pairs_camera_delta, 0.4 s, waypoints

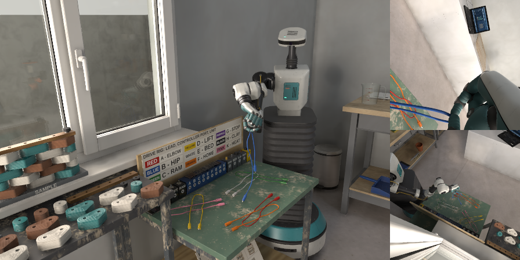R 253 12 1456, -28 95 -15, 73 11 -68, 0, tips 17 39 108, 19 49 109, 7 46 62, -11 43 56, -22 42 51. Base. Camera 783, -4 -95 -30

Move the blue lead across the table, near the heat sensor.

position x=+41 y=+70 z=+69 rotation rx=+12.3 ry=-5.5 rz=-4.6 thumb thumb_x=+2 thumb_y=+14 thumb_z=-9 index index_x=+3 index_y=-12 index_z=-10 middle middle_x=+0 middle_y=+0 middle_z=+0 ring ring_x=+0 ring_y=+0 ring_z=+0 little little_x=+1 little_y=+0 little_z=+0 | base forward=+0 left=+0 turn_left=+0.0
